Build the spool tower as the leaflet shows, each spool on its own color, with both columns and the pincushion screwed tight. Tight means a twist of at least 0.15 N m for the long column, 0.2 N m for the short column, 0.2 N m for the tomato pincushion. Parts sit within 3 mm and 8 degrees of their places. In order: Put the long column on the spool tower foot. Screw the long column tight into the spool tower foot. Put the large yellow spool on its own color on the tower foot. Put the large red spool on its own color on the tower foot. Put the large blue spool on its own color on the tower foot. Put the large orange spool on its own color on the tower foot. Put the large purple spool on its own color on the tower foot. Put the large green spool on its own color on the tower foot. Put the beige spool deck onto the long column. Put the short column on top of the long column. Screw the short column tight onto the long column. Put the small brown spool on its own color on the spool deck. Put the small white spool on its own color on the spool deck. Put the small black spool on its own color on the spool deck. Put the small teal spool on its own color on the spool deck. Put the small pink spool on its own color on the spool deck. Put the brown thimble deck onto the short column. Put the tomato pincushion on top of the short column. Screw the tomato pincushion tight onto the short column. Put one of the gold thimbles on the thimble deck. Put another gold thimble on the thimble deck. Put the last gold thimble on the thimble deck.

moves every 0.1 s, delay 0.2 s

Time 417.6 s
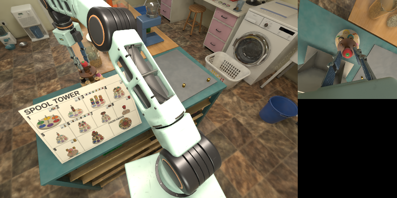C554 R413618391499600500528500596046e478544332 E482554

R500500500500454500500
R500500501500454500500
R500500500500453500500
R500500500500453500500
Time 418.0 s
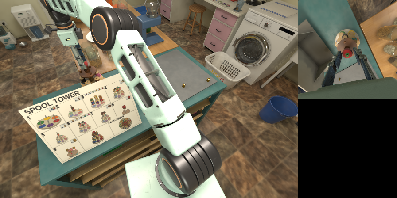C554 R413618392499600500456500590046e479546334 E482554

R500500500501454500500
R500500500501453500500
R500500499500453500500
R500501500499453500500
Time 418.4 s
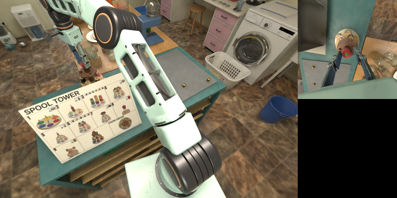C554 R413618391500600500412500547046e480546335 E482554

R500500501500452500500
R500499500500454500500
R500499499500455500500
R500501500500460500500
